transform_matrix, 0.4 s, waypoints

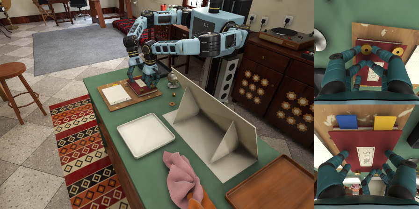R 539 -25 56, -2 40 -92, -100 -4 0, 80, tips 18 -48 131, 19 48 131, -19 48 131, -19 -48 131. L 503 62 53, 0 0 -100, 99 14 0, 18, tips 18 17 131, 19 -18 131, -19 -7 128, -19 6 128. Base. Camera 890 887 621, -36 -70 -62, -89 46 0
right matrix: 0.036 -0.999 -0.016 0.539 -0.914 -0.039 0.403 -0.025 -0.403 0.000 -0.915 0.056; gripper: 0.080; thumb: 0.018 -0.048 0.131; index: 0.019 0.048 0.131; middle: -0.019 0.048 0.131; ring: -0.019 -0.048 0.131
left matrix: -0.135 0.991 0.002 0.503 0.991 0.135 -0.001 0.062 -0.001 0.002 -1.000 0.053; gripper: 0.018; thumb: 0.018 0.017 0.131; index: 0.019 -0.018 0.131; middle: -0.019 -0.007 0.128; ring: -0.019 0.006 0.128
base: 0.000 0.000 0.000

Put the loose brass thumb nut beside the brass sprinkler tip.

right matrix: 0.038 -0.999 -0.018 0.539 -0.913 -0.042 0.406 -0.025 -0.407 0.001 -0.914 0.050; gripper: 0.065; thumb: 0.019 -0.045 0.131; index: 0.019 0.043 0.133
left matrix: -0.960 0.279 -0.001 0.518 0.279 0.960 0.001 0.076 0.002 0.001 -1.000 0.052; gripper: 0.003; thumb: 0.018 0.007 0.128; index: 0.019 -0.005 0.126; middle: -0.019 -0.004 0.126; ring: -0.019 0.003 0.127
